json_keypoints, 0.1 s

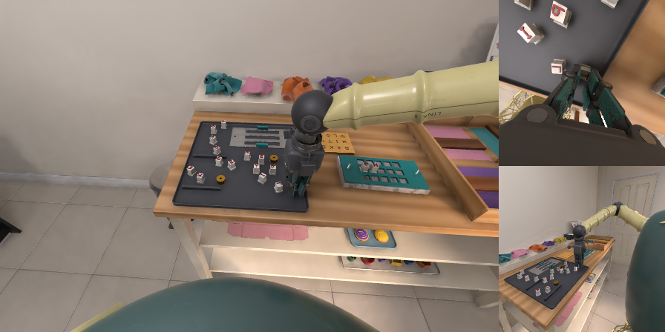R 519 52 878, 0 0 -100, 42 -91 0, 15. Camera 124 29 1354, 63 26 -73, 37 -93 0
{"arm": {"points": [519.2, 51.9, 998.0, 511.7, 67.8, 878.0, 526.4, 35.8, 878.0]}}

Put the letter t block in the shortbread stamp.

{"arm": {"points": [519.4, 51.6, 1007.8, 513.1, 64.9, 887.8, 525.4, 38.2, 887.8]}}
